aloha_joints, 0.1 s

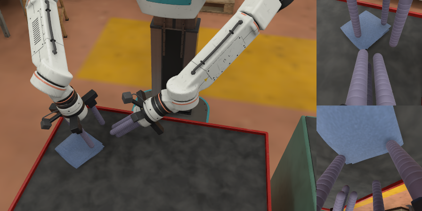R joints 104 19 56 54 -20 -89 -125, 754 -130 992, -11 22 -97, -11 -97 -21, 82. L joints 110 21 43 79 21 -29 -70, 749 -44 1014, 25 -77 -59, -89 -42 18, 13. Torso joints 794. Camera 1327 206 1766, -68 -14 -72, -20 98 0
[1.925, 0.359, 0.758, 1.384, 0.360, -0.512, -1.220, 0.11, 1.810, 0.328, 0.974, 0.948, -0.356, -1.553, -2.174, 0.70, 0.794]

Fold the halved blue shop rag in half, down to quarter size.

[1.925, 0.360, 0.758, 1.385, 0.360, -0.512, -1.221, 0.11, 1.841, 0.336, 0.967, 1.007, -0.443, -1.458, -2.216, 0.68, 0.794]
